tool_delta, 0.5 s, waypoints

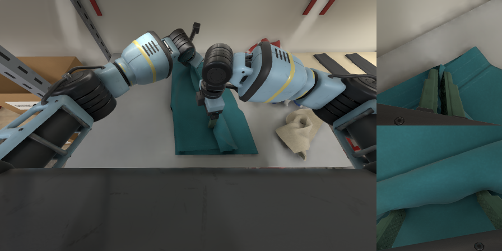R 72 409 264, 1 100 0, 22 0 -98, 100. L 30 391 555, 26 70 67, 76 27 -58, 6. Base. Head 0 63. Camera 1189, 0 89 46, 100 0 0

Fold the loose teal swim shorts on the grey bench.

R536500499500500500500 L500500500500500500500 B500500500
